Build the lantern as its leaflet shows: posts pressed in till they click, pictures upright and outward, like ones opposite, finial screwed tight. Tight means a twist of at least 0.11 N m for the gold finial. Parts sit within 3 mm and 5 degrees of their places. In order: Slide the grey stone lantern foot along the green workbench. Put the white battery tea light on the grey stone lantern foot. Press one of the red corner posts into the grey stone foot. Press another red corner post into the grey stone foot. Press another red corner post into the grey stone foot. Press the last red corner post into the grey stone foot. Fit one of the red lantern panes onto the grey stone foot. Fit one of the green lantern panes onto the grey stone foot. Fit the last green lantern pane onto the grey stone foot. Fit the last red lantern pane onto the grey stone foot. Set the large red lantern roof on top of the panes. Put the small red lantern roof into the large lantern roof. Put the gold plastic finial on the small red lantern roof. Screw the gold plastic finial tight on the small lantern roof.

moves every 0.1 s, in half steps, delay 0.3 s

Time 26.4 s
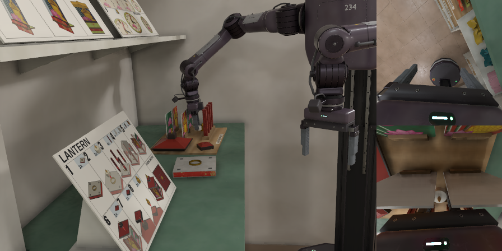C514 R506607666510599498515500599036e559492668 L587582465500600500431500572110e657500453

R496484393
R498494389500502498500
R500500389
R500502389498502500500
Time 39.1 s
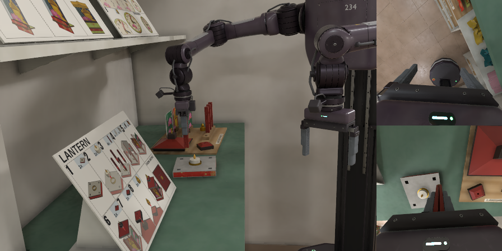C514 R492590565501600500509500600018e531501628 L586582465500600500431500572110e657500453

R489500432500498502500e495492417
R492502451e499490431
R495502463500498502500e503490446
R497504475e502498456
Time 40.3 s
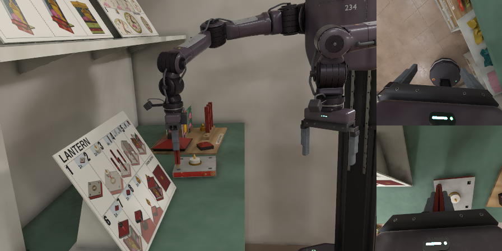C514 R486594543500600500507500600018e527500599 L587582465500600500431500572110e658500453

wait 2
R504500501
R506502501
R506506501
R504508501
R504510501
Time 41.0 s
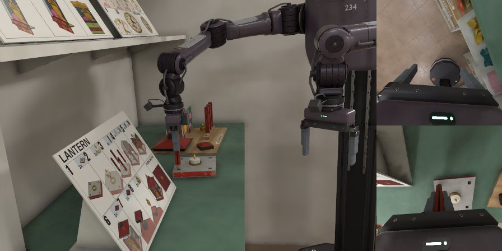C514 R487595543500600500507500600018e528500599 L587582465500600500431500572110e657500453

R504510503
R504510503498498500500
R502514502
R502492500500500498500
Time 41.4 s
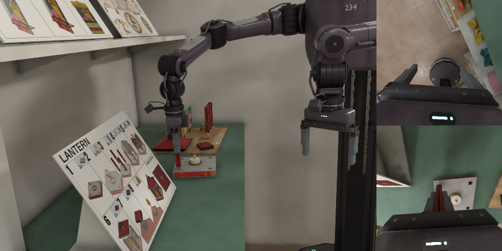C514 R487597543500600500507500600018e528501598 L587582465500600500431500572110e657500453

hold
hold
hold
R504496501
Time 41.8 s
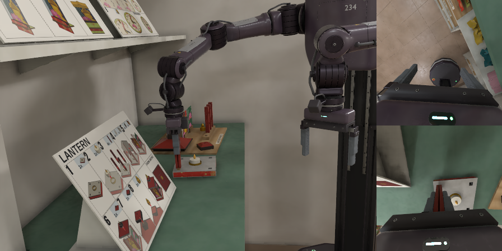C514 R486597543501600500506500600018e528501598 L586582465500600500431500572110e657501453

hold
R504498501
R504502501
R504506501
R504506501
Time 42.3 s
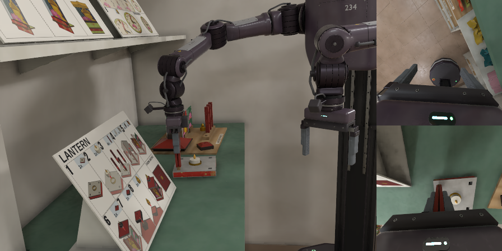C514 R487597543501600500506500600018e528501598 L587582465500600500431500572110e658500453

R504504501
R504504501
R504506501
R504506501
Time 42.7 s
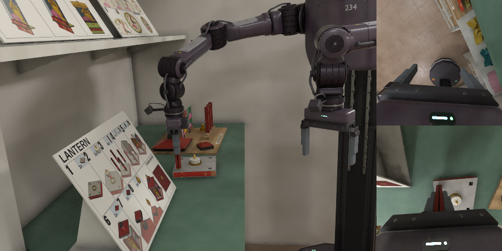C514 R487598543501600500506500600018e528502598 L587582465500600500431500572110e657500453

R504504501
R504504501
hold
R504504501
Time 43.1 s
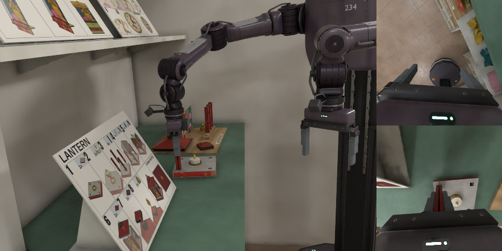C514 R487600543501600500506500600018e528502597 L587582465500600500431500572110e657500453

R504504501
R504506501
R504508503
hold
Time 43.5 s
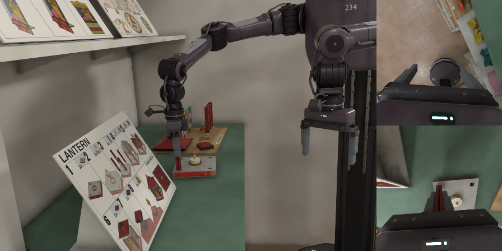C514 R486600543501600500506500600018e528503597 L587582465500600500431500572110e657500453

R504510503500500498500
hold
hold
R502500500500500500500
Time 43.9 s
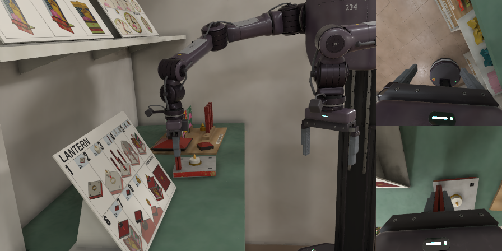C514 R486600543501600500506500600018e528503597 L587582465500600500431500572110e657501453

hold
hold
hold
hold
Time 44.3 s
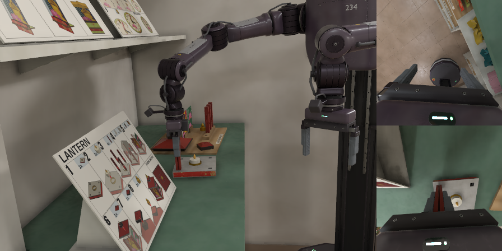C514 R486600543501600500506500600018e528503597 L587583465500600500431500572110e657501453

hold
R502496502
R502494502
hold
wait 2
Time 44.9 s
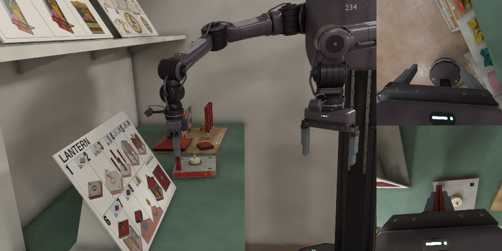C514 R486600543501600500506500600018e528502598 L586582465500600500431500572110e657501453

hold
hold
R504498501
hold
hold
hold
R504498503500500500515
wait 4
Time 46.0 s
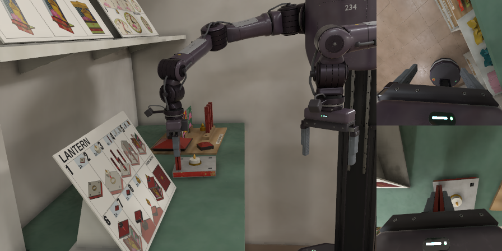C514 R486600543501600500506500600018e528502598 L587582465500600500431500572110e657500453

hold
R504490501
R504474501
R502454502
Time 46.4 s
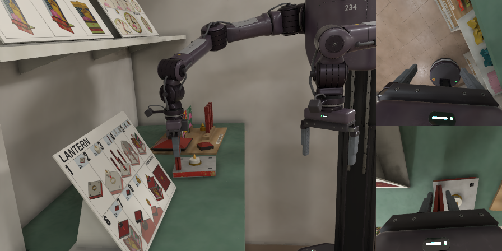C514 R486600543501600500506500600033e528502598 L587582465500600500431500572110e657500453

R502436502
R506424503e497452504
R511424509e497442510
R517432524500502500500e501446524
